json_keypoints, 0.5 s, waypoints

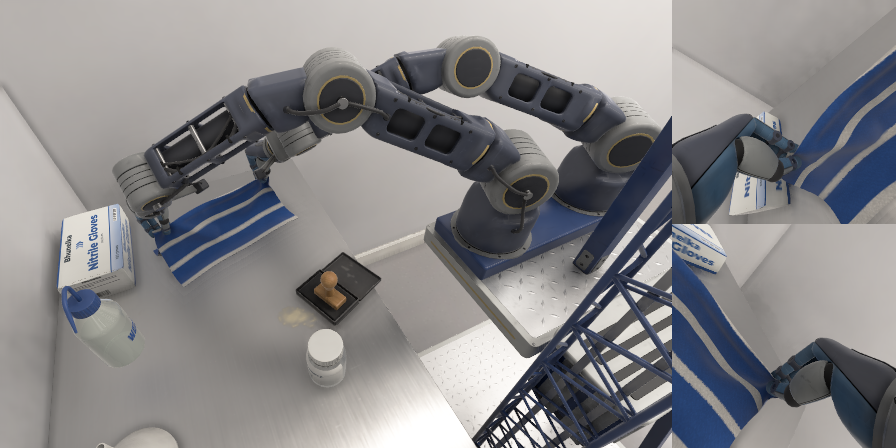R 550 529 101, 16 9 -98, 91 37 18, 0, tips 12 29 104, 16 39 104, 3 38 104, -10 38 102. L 476 755 99, 1 0 -100, -94 -35 -1, 0, tips 13 -30 104, 22 -39 104, 3 -38 105, -11 -38 102. Camera -163 643 646, 64 -28 -71, -42 -91 -2
{"right": {"points": [531.5, 518.8, 218.7, 541.1, 525.4, 98.8, 559.4, 532.7, 102.4], "thumb": [12.1, 28.7, 103.8], "index": [16.4, 38.8, 104.3], "middle": [3.0, 37.9, 104.5], "ring": [-10.5, 38.5, 102.4]}, "left": {"points": [474.8, 755.4, 219.1, 466.6, 751.8, 99.1, 485.3, 758.7, 99.2], "thumb": [12.6, -30.0, 103.7], "index": [21.5, -38.6, 104.4], "middle": [3.0, -38.1, 104.5], "ring": [-10.5, -37.8, 102.4]}}

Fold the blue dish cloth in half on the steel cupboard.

{"right": {"points": [557.5, 529.4, 268.8, 581.8, 546.7, 152.2, 597.1, 557.8, 158.7], "thumb": [13.5, 40.8, 99.8], "index": [16.3, 30.1, 100.5], "middle": [3.7, 35.4, 103.0], "ring": [-10.4, 39.1, 102.1]}, "left": {"points": [450.8, 747.8, 275.7, 443.0, 741.5, 155.7, 459.2, 753.2, 155.7], "thumb": [14.1, -42.3, 99.6], "index": [16.8, -30.2, 100.7], "middle": [3.6, -35.7, 103.2], "ring": [-10.5, -38.3, 102.3]}}
